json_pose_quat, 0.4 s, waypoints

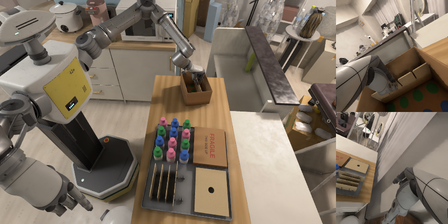R 474 -407 431, 0 0 -100, 98 -20 0, 71, tips 9 -10 133, 17 108 136, 6 47 81, -11 43 72. L 661 470 85, 14 2 -99, -87 -47 -13, 0, tips 17 -41 135, 18 -57 136, 7 -47 73, -11 -44 65. Base. Camera 736 -447 900, -19 59 -78, 95 30 0
{"right": {"position": [0.474, -0.407, 0.431], "rotation": [0.000, 0.775, 0.632, 0.001], "gripper": 0.071, "thumb": [0.009, -0.010, 0.133], "index": [0.017, 0.108, 0.136], "middle": [0.006, 0.047, 0.081], "ring": [-0.011, 0.043, 0.072]}, "left": {"position": [0.661, 0.470, 0.085], "rotation": [0.046, -0.855, 0.513, -0.053], "gripper": 0.000, "thumb": [0.017, -0.041, 0.135], "index": [0.018, -0.057, 0.136], "middle": [0.007, -0.047, 0.073], "ring": [-0.011, -0.044, 0.065]}, "base": [0.000, 0.000, 0.000]}

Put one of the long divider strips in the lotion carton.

{"right": {"rotation": [-0.001, 0.775, 0.633, 0.001], "gripper": 0.072, "index": [0.017, 0.112, 0.134]}, "left": {"position": [0.661, 0.471, 0.084], "rotation": [0.044, -0.853, 0.517, -0.049], "thumb": [0.017, -0.037, 0.134], "index": [0.017, -0.062, 0.136]}}
